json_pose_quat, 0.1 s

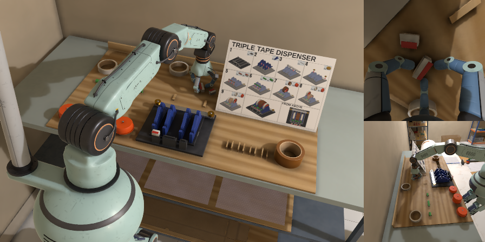R 648 -149 16, 0 0 -100, -44 90 0, 44, tips 0 -30 133, 26 15 133, -26 15 133. Base. Camera -612 -445 1035, 69 21 -69, 32 -95 3
{"arm": {"position": [0.648, -0.149, 0.016], "rotation": [0.001, 0.227, -0.974, 0.002], "gripper": 0.044, "thumb": [0.000, -0.030, 0.133], "index": [0.026, 0.015, 0.133], "middle": [-0.026, 0.015, 0.133]}, "base": [0.000, 0.000, 0.000]}

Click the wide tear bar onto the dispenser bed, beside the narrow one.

{"arm": {"position": [0.648, -0.149, 0.014]}}
